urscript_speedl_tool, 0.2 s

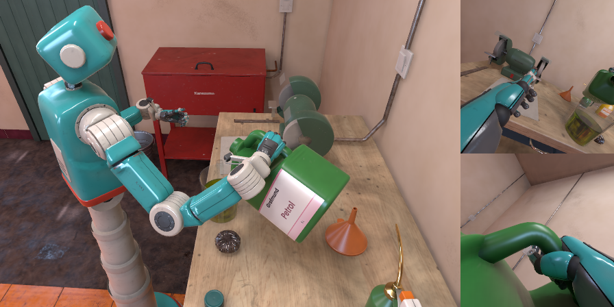R 99 448 646, 33 51 79, 42 -83 36, 0, tips 24 43 67, 13 23 47, 3 22 47, -6 19 44, -14 19 44. L -187 597 974, 42 12 -90, -91 3 -42, 0, tips 43 -63 53, 15 -54 69, 3 -55 73, -9 -51 70, -21 -45 60. Camera 1657, -1 60 80, 100 1 0

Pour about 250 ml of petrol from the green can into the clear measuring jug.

speedl(in_tool([-0.061, 0.017, -0.011, -0.05, 0.28, 0.51]), a=5) # right
rq_move(255) # right
set_thumb([0.000, 0.000, 0.000]) # right
set_index([0.000, 0.000, 0.000]) # right
set_middle([0.000, 0.000, 0.000]) # right
set_ring([0.000, 0.000, 0.000]) # right
set_little([0.000, 0.000, 0.000]) # right
speedl(in_tool([-0.020, -0.062, 0.116, 0.03, 0.07, -0.01]), a=5) # left
rq_move(255) # left
set_thumb([0.000, 0.000, 0.000]) # left
set_index([0.000, 0.000, 0.000]) # left
set_middle([0.000, 0.000, 0.000]) # left
set_ring([0.000, 0.000, 0.000]) # left
set_little([0.000, 0.000, 0.000]) # left
